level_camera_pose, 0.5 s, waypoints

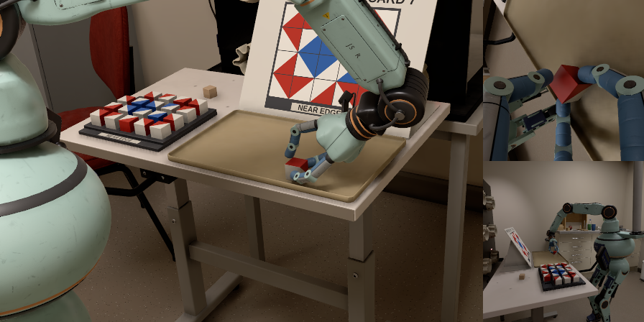R 54 555 1074, -66 62 42, 53 79 -32, 34, tips 0 -22 146, 24 13 147, -23 13 147. Base. Camera 1312, -4 45 89, 100 9 0
R514639518434562542553579468034t500500500i500500500m500500500 B500500500

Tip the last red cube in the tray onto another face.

R514639518434562542553579468028t500510500i499500500m499501500
